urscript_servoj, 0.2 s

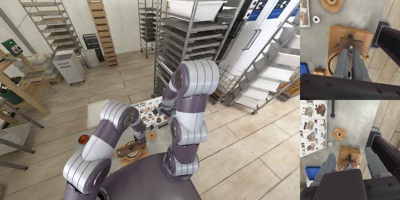R joints 18 19 -9 139 0 30 52, 332 -277 393, 0 0 -100, -94 -35 0, 68. L joints -49 44 12 109 0 14 138, 301 -85 228, 0 0 -100, -100 2 0, 14. Torso joints 909. Base. Camera 15 -33 985, 63 -26 -73, -39 -92 0
servoj([0.3086, 0.3388, -0.1538, 2.4216, -0.0074, 0.5313, 0.9156]) # right
rq_move(70) # right
servoj([-0.8498, 0.7716, 0.2119, 1.9081, 0.0001, 0.2480, 2.4039]) # left
rq_move(217) # left
set_torso([0.909])
set_base([0.000, 0.000, 0.0000])

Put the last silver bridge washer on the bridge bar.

servoj([0.3095, 0.3397, -0.1538, 2.4208, -0.0070, 0.5315, 0.9143]) # right
servoj([-0.8489, 0.7816, 0.2152, 1.9018, -0.0017, 0.2406, 2.4044]) # left
rq_move(255) # left
set_base([0.000, 0.000, 0.0003])
